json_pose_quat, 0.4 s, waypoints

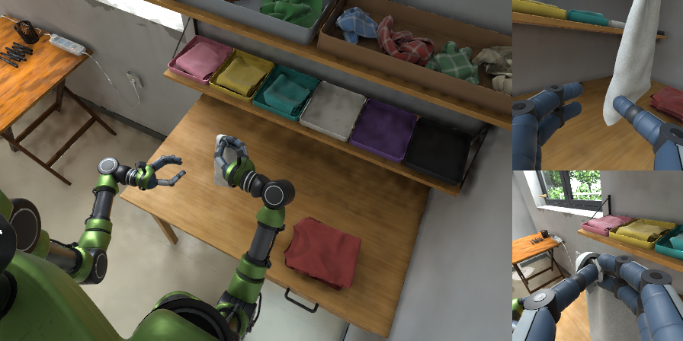R 577 24 1215, 65 74 -17, 75 -66 -1, 0, tips 0 -7 146, 12 9 148, -12 6 147. L 529 207 1007, 77 -64 -3, -64 -77 0, 32, tips 0 25 145, 12 -24 146, -12 -24 147. Base. Camera 121 -303 2017, 45 22 -86, 46 -89 1
{"right": {"position": [0.577, 0.024, 1.215], "rotation": [0.269, -0.699, -0.311, -0.585], "gripper": 0.000, "thumb": [0.000, -0.007, 0.146], "index": [0.012, 0.009, 0.148], "middle": [-0.012, 0.006, 0.147]}, "left": {"position": [0.529, 0.207, 1.007], "rotation": [0.238, 0.674, -0.246, 0.655], "gripper": 0.032, "thumb": [0.000, 0.025, 0.145], "index": [0.012, -0.024, 0.146], "middle": [-0.012, -0.024, 0.147]}, "base": [0.000, 0.000, 0.000]}

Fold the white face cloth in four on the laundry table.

{"right": {"position": [0.583, 0.016, 1.229], "rotation": [0.321, -0.691, -0.324, -0.561], "thumb": [0.000, 0.013, 0.136], "index": [0.012, -0.007, 0.140], "middle": [-0.012, -0.008, 0.140]}, "left": {"position": [0.527, 0.189, 0.997], "rotation": [0.243, 0.670, -0.247, 0.656]}}
